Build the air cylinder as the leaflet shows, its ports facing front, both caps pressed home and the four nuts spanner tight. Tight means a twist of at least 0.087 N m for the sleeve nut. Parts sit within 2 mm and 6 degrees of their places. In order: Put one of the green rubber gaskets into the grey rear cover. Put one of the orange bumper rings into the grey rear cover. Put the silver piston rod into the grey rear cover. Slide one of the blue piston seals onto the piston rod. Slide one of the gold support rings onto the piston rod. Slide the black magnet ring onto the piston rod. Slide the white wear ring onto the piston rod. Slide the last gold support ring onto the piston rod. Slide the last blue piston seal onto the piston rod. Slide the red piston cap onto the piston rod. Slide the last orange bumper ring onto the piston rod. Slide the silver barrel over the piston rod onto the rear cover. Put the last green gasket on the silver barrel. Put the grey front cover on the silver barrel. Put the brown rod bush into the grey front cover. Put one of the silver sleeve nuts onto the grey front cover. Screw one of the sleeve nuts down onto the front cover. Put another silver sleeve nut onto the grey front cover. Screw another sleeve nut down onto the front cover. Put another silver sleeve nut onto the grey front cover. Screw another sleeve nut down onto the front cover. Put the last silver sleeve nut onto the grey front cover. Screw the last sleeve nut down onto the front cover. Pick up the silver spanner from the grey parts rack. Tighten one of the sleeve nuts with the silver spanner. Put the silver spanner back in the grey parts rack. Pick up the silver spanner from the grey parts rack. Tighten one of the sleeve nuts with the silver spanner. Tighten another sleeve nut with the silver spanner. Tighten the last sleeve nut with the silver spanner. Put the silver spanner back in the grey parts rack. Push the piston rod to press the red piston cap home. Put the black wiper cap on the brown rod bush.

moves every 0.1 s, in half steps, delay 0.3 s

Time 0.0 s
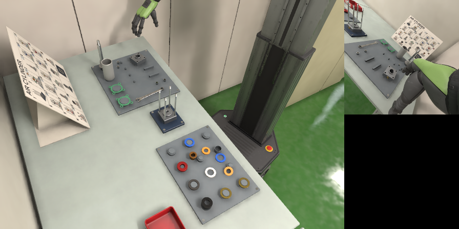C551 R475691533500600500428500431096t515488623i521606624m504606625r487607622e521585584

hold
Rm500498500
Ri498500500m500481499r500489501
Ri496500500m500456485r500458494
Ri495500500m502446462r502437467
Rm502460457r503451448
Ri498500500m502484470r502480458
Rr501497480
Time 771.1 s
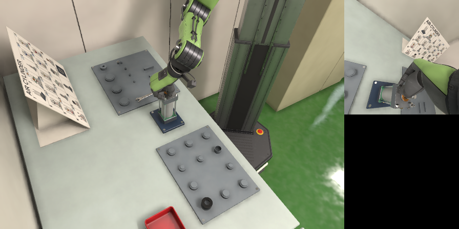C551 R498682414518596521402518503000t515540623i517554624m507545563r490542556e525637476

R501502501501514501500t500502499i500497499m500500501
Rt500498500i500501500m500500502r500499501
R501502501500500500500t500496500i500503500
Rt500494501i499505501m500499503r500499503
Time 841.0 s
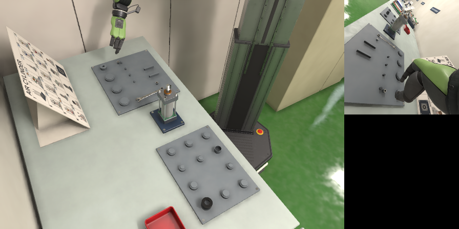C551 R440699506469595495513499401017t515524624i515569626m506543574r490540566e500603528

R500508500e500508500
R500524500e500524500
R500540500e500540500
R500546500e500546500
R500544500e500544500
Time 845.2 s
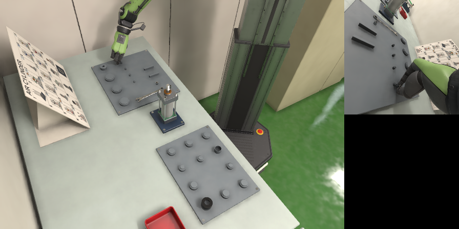C551 R440718506469595503492500400000t515536624i516556626m506543569r490540561e503620527

R501464499t501507498i501492498m500501498r500501499e500464500
R503452500t501505499i501494499r500501499e500452500
R504454498i501494498m500500501r500501501e500454500
R503462500t501506499e500464500
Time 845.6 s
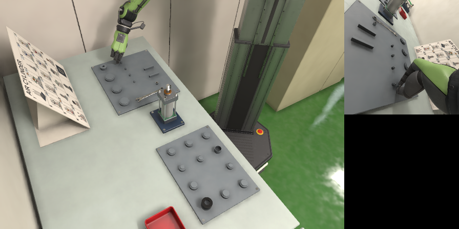C551 R440715506469595503492500400000t515535624i516556626m506544566r490541559e503616527

R500480500
hold
hold
hold
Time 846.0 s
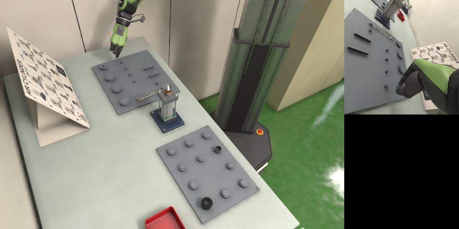C551 R440707506469595503492500400000t516535625i516556626m506544567r490542560e503608527

hold
R501494487499498499500
R498490472496496499500
R496484451494494497500
R498482436493494496500
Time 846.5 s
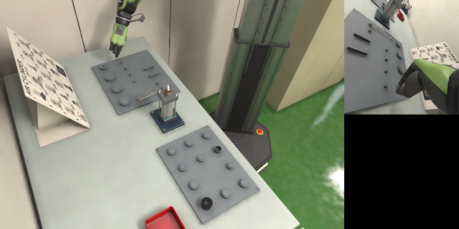C551 R440707506469595503492500400000t516535625i516556626m506544567r490542560e503608527

R506484425493494496500
R513488420493494496500
R517492416491496498500
R517494416490498499500
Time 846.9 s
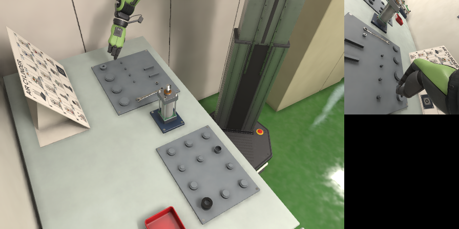C551 R440705497471596498495496400000t516535625i516556626m506544567r490542560e501606525

R518496414492498500500
R522498415492500500500
R527498416492502500500
R531496418492502500500
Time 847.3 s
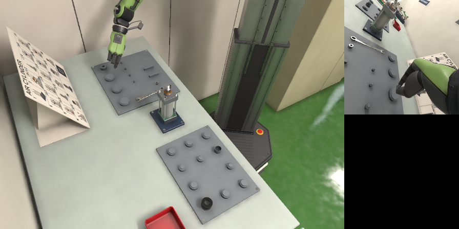C551 R443703480473596492498491400000t516535625i516556626m506544567r490542560e499605523

R532494419493502502500
R532492419493502502500
R534492420495504503500
R538490421495504503500
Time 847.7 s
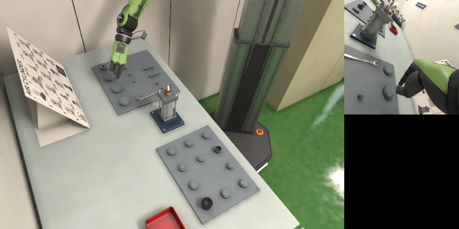C551 R449702460472595486497484401000t516535625i516556626m506544567r490542560e499607520

R543486423495504503500
R544482424496504504500
R547480427497506506500
R549474428499506504500
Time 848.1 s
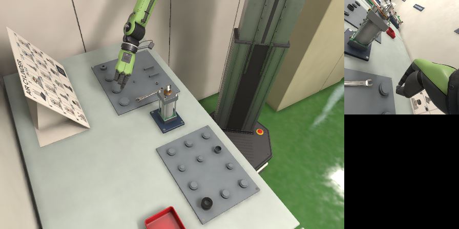C551 R456700443469594483495480402000t516535625i516556626m506544567r490542560e500610518

R550468435497508503500
R552464439499510501500
R554460443500512503500
R557456449501512501500
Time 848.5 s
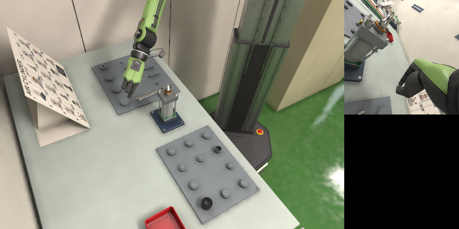C551 R464696429466592483492479403000t516535625i516556626m506544567r490542560e501613516

R560450454500512500500
R560448460500512500500
R563446468501514499500
R565446472501514496500
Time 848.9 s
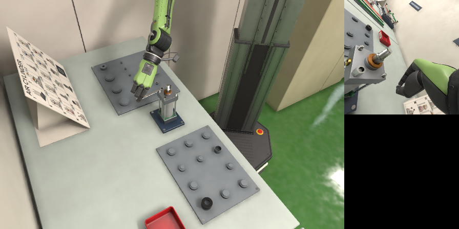C551 R477687416463592486483479404000t516535625i516556626m506544567r490542560e504618513

R568448481501514493500
R570452488502514491500t500508497m500500501r500499501
R568466505508514491500t500507498
R564482522514514491500
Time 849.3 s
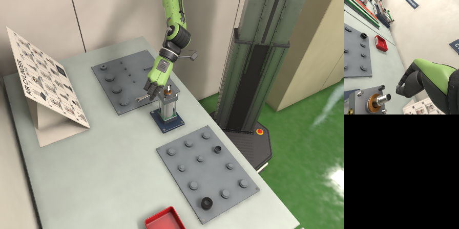C551 R490675410464593490473479406000t516535625i516556626m506544567r490542560e508623510

R553496540521514492500t501506498
R542508546522514493500
R526526540518506495500
R513538528513498498500t501507498i501493498r500500499
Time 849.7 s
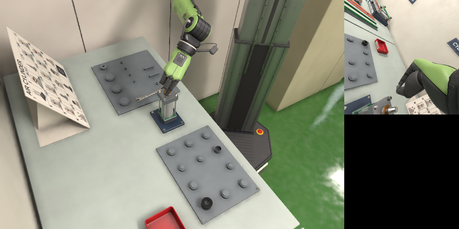C551 R504669412469595500462487408000t515536625i516556626m506544568r490541560e515630508

R501542514507492498500t501506498i501494498
R499536504503492500500
R500524500501494499500r500500501
hold
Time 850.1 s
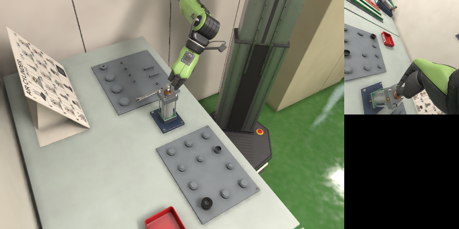C551 R509675420471595512460499409000t516536624i516556626m506544568r490541560e519633510

hold
R500498500500500500500
hold
R499502499
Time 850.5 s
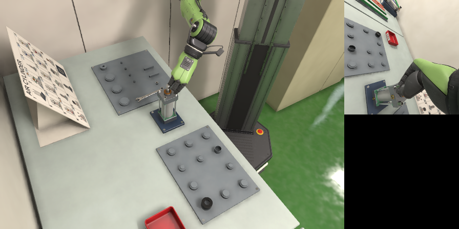C551 R509679420471595511463500407000t516536624i516556626m506544568r490541561e521633511

R497504497
R497504497500498500500
R499504499
hold
hold
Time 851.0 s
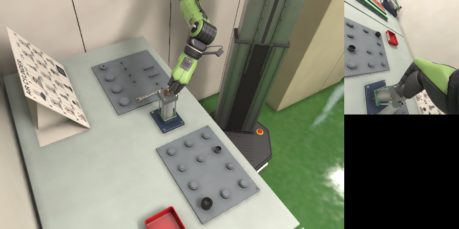C551 R508679420471595511463500407000t516536624i516556626m506544568r490541561e521634510

hold
R501502499500498500500
R501506499
hold
R501506501500498500500
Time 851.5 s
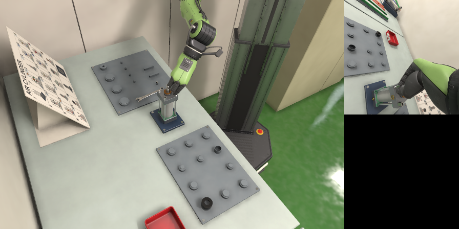C551 R508680420471595511464500407000t516536624i516556626m506544568r490541561e521634511

hold
R500504500
R500504500
R501504499500498500500
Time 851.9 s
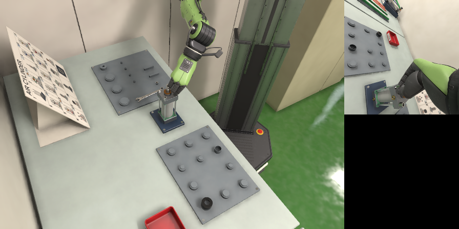C551 R508681420471595511465500406000t516536624i516556626m506544568r490541561e521634511

hold
R500502500
hold
Rt500507498
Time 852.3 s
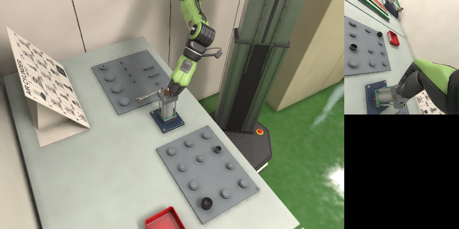C551 R508681420471595510466500406000t516535624i516556626m506544568r490541561e521634511

Rt500508498i501493498m500500499r500500499
R499502501501506499500t500509498i501492498m500500498r500501498
R500502503501512496500t501509498
R499502501501516493500i502491497m500500498r500501498
R497502500501520493500
R497502500502522491500
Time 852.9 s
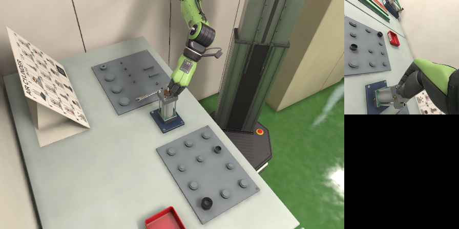C551 R508681420472595511464500407000t515536624i516556626m506544567r490542559e522634510

R497502500502522491500
R497502500501520493500
R499502501501516496500t501506498i500493498m500500499
R499502501t501502499i500498499m500500499
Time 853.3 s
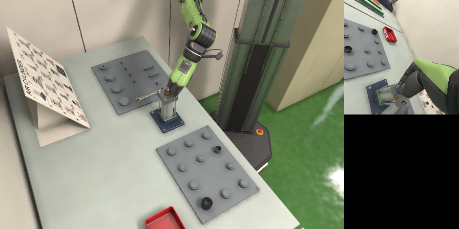C551 R508682420478596515451503413000t515536624i517556626m507544565r490542558e523636507

Rt500499500i500501500m500500501
Rt500498500i500502500m500500501
Rt500497500i500503500
Rt500496500i500504500
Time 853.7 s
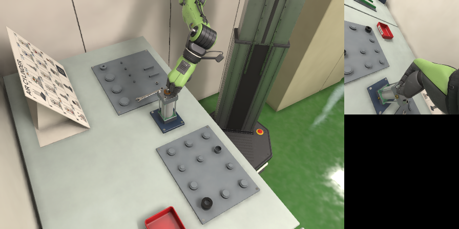C551 R508682420482597517444505417000t515536624i516557626m507544565r490542558e523636506

Rt500496500i499507499m500500502r500499504
Ri499505499m500501504r500499505
Ri499502500m500501504r500499505
Rm500501503r500499504
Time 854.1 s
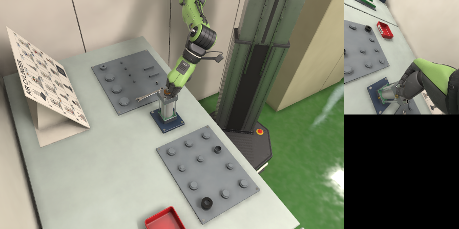C551 R508682420483597518444505417006t515532624i516561626m507544566r490542558e523636506

Ri500499500r500499503
Rm500500502
Rr500500501
hold
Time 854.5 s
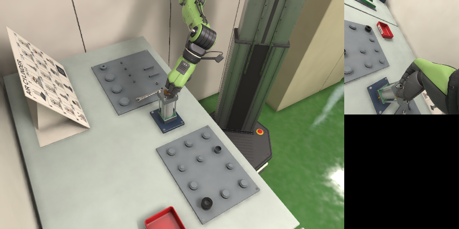C551 R508682420483597518444505417010t515530624i515565626m507545570r490541564e523636506

Rm499499501
hold
R501500499500494503500m500499501
R503500500502484504500m500500501
R503500500503476508500m500500501
R503500503503470511500m500500501
R503500503505468512500
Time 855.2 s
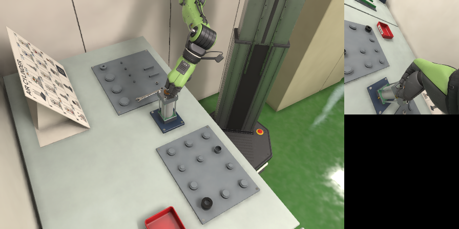C551 R508682420481597517446504416009t515530624i516564625m506544573r490540566e523636506

R503500503505468512500
R504500501504468514500
R504502501502468513500
R504502501504470514500
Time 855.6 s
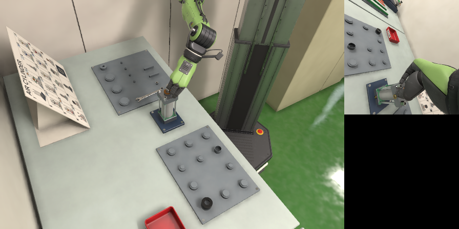C551 R508682420470594515465504406009t515530624i515564625m506544574r490540566e522635509

R504502501504470514500
R504500501504470514500
R504502501504470514500
R504502501502470515500
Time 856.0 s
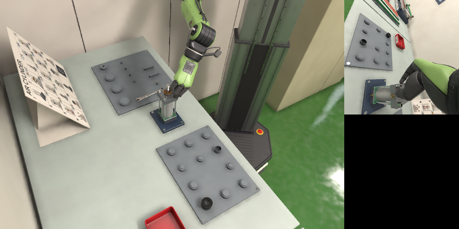C551 R508682420458590509487504401009t515530624i515564625m506544574r490540566e522634513

R503502503502470515500
R503502503504470517500
R503502503504472517500i500499500
R503502503502476513500t501505499i500495499
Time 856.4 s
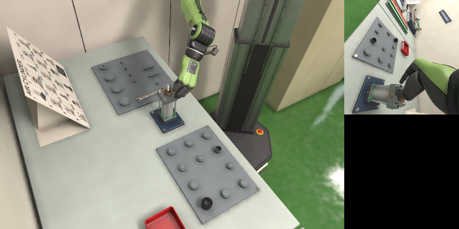C551 R508682420448585501508506401009t515530624i515564625m506544574r490540566e521632516

R501502501502482510500t501502500i500498500
R501502501t501504499i501496499
Rt500498500i500501500
R500500500500500500500t500499500
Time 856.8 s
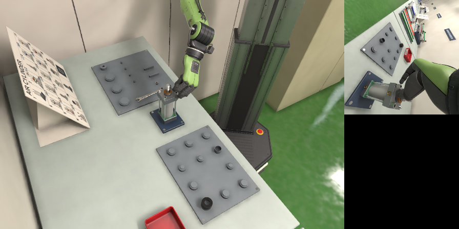C551 R508682420440579492526510404005t515532624i516561625m506544574r490540566e521631518

Rt500502501i500498501
R500500500
Rt500504500i500496500
Rt500504499i500496499
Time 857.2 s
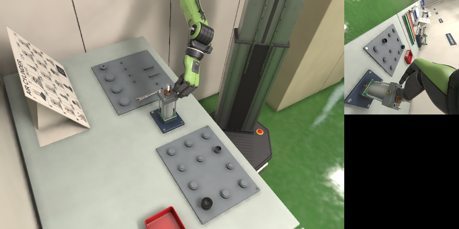C551 R508682420439578491528511405005t515533624i516561625m506544574r490540566e521631519

Rt500508497i501491497m500500498r500500498
Rt501512496i502487495m500500497r500500497
Rm500500497r500500497
R500498500498506496500t501512496m500500497r500500497
R500498500498514493500m500500497r500500497
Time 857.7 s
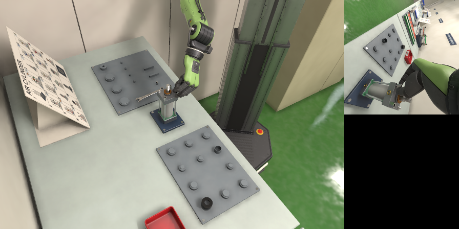C551 R508682420439578491528511405000t515536624i516558625m506544573r490540565e521631519

R500498497498522487500t500508498i501492498m500500497r500500497
R500498497498526485500t500504499i501495499m500500497r500500497
R499498499498528485500m500500497r500501498
R497498497498530485500
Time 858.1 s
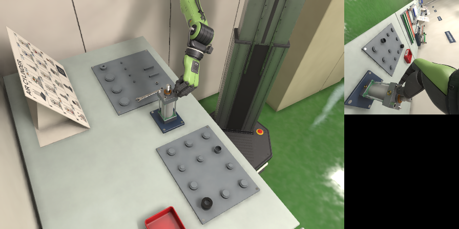C551 R508682420441581494523509403000t515537624i516557625m506544569r490540561e521632517

R497498497498530485500i501495498
R499498499496530486500r500501501
R497498497496530486500t501504499i500496499m500500501
R497498497496532486500t501505499r500500501
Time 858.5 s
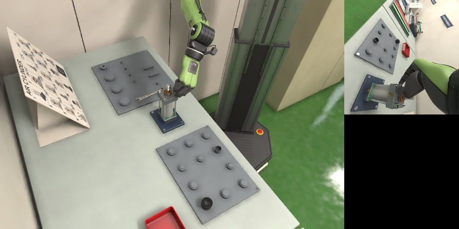C551 R508682420450587504502505400000t515536624i516558626m506544566r490541558e522633514

R497498500496532486500
R497498500496532486500i501495498
R496498499495532488500t502504499
R496498499495532488500t502503499
